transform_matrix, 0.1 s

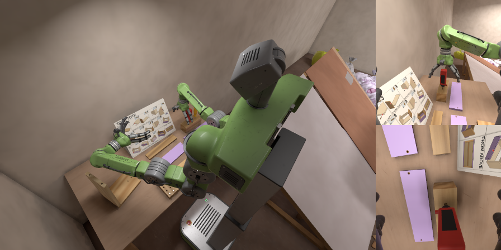R 559 -240 210, 0 0 -100, 99 -14 0, 126, tips 19 -86 140, 18 86 139, -18 86 139, -18 -86 140. L 557 144 412, 11 -99 1, -99 -11 0, 126, tips 18 88 138, 18 -88 138, -18 -88 138, -18 88 137. Base. Camera -72 484 1158, 42 -53 -74, -76 -65 3
right matrix: 0.144 0.990 -0.004 0.559 0.990 -0.144 0.005 -0.240 0.004 -0.005 -1.000 0.210; gripper: 0.126; thumb: 0.019 -0.086 0.140; index: 0.018 0.086 0.139; middle: -0.018 0.086 0.139; ring: -0.018 -0.086 0.140
left matrix: 0.000 -0.994 0.111 0.557 0.007 -0.111 -0.994 0.144 1.000 0.000 0.007 0.412; gripper: 0.126; thumb: 0.018 0.088 0.138; index: 0.018 -0.088 0.138; middle: -0.018 -0.088 0.138; ring: -0.018 0.088 0.137
base: 0.000 0.000 0.000

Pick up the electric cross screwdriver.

right matrix: 0.411 0.912 0.002 0.564 0.912 -0.411 -0.001 -0.270 0.000 0.002 -1.000 0.231; index: 0.018 0.086 0.140; middle: -0.018 0.086 0.140
left index: 0.018 -0.089 0.137
